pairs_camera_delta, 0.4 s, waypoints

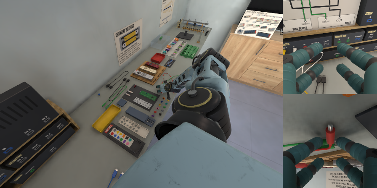R 159 -49 937, -20 -3 98, -96 21 -19, 18, tips 19 -17 131, 19 17 131, -19 18 131, -19 -17 131. L -473 449 155, -66 -31 68, 72 -52 46, 20, tips 19 18 131, 19 -18 131, -19 -18 131, -19 19 131. Base. Head -54 49. Camera 1503, 0 -66 -75

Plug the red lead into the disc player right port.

R: position x=+0 y=+3 z=+2 rotation rx=+0.6 ry=-0.1 rz=-0.1 grip=+1 thumb thumb_x=+0 thumb_y=-1 thumb_z=+0 index index_x=+0 index_y=+0 index_z=+0 middle middle_x=+0 middle_y=+0 middle_z=+0 ring ring_x=+0 ring_y=+0 ring_z=+0 | L: position x=+0 y=+0 z=+0 grip=-1 thumb thumb_x=+0 thumb_y=+0 thumb_z=+0 index index_x=+0 index_y=+0 index_z=+0 middle middle_x=+0 middle_y=-1 middle_z=+0 ring ring_x=+0 ring_y=+0 ring_z=+0 | base forward=+0 left=+0 turn_left=+0.0
